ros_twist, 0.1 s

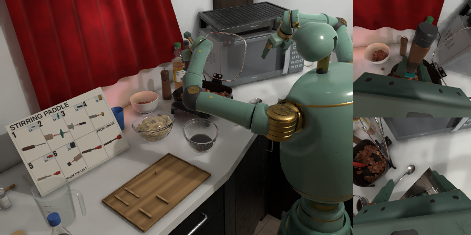R 441 -202 1194, 48 -12 -87, -26 -96 -1, 98. L 709 101 1191, 80 -25 -54, -30 -96 0, 26. Base. Camera -498 1089 1801, 69 -51 -51, -63 -77 -8

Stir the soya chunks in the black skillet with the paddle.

right_twist: {linear: {x: 0.000, y: 0.000, z: 0.000}, angular: {x: 0.00, y: 0.00, z: 0.00}}
right_gripper: {position: 0.098}
left_twist: {linear: {x: 0.000, y: 0.000, z: 0.000}, angular: {x: 0.00, y: 0.00, z: 0.00}}
left_gripper: {position: 0.000}
cmd_vel: {linear: {x: 0.000, y: 0.000}, angular: {z: 0.00}}
